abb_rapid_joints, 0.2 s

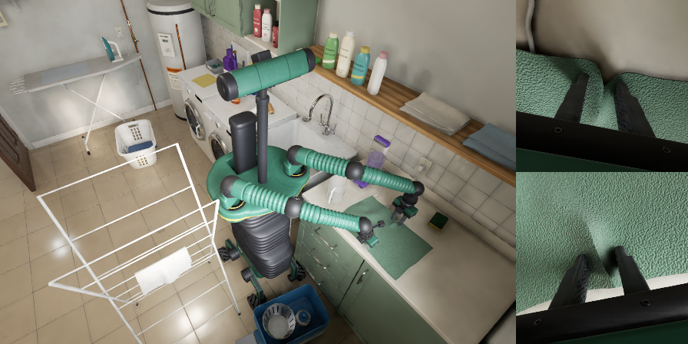R joints -26 83 51 31 -34 57 -44, 555 296 900, 3 44 -90, 100 -7 0, 34. L joints 15 73 -48 52 49 71 33, 549 525 897, 0 0 -100, 100 -6 0, 34. Torso joints 668. Base. Camera 874 -567 2173, -59 38 -72, 55 84 -1
T_ROB_R: MoveAbsJ [-25.9,83.3,50.7,30.9,-33.7,56.6,-43.7], vmax, fine, tool0;
T_ROB_R: g_MoveTo 34.2;
T_ROB_L: MoveAbsJ [14.9,73.1,-48.3,51.9,49.1,71.2,33.1], vmax, fine, tool0;
T_ROB_L: g_MoveTo 33.9;
Set_torso [667.6];
Set_base [0.0,0.0,0.0];

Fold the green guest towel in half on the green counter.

T_ROB_R: MoveAbsJ [-27.3,84.9,50.5,27.7,-33.8,57.6,-44.5], vmax, fine, tool0;
T_ROB_R: g_MoveTo 24.2;
T_ROB_L: MoveAbsJ [15.1,73.7,-48.1,51.4,49.2,71.0,33.2], vmax, fine, tool0;
T_ROB_L: g_MoveTo 23.9;
Set_torso [666.8];
Set_base [-0.1,0.0,0.0];
